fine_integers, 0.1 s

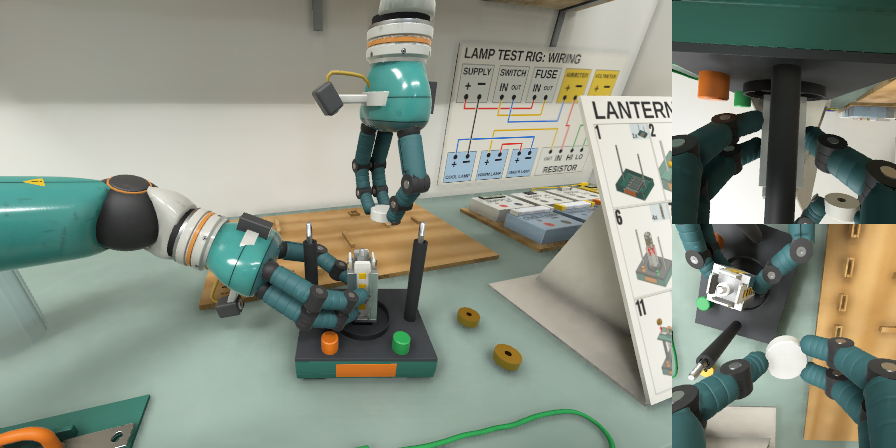R 469 -165 966, 1 0 -100, 100 8 1, 22, tips 0 -20 143, 12 20 146, -12 19 146. L 425 -106 890, -26 -89 -38, 96 -28 0, 25, tips 0 21 145, 12 -22 146, -12 -21 146. Base. Head -16 24. Camera 197 -25 1077, 88 -25 -41, -27 -96 0
46934,-16468,96609,21209,23080,21,2232,0,-1986,14338,1152,1981,14565,-1151,1930,14558,42510,-10564,89009,17350,13076,-11608,2503,0,2101,14547,1151,-2171,14615,-1152,-2053,14647,0,0,0,-2780,4186

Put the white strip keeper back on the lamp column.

43244,-13335,98509,21256,23127,-36,739,0,-362,13706,1151,604,14118,-1152,610,14125,42515,-10540,89058,17365,13067,-11600,1059,0,799,14114,1152,-1093,14267,-1152,-999,14281,4,-1,0,-2768,4185
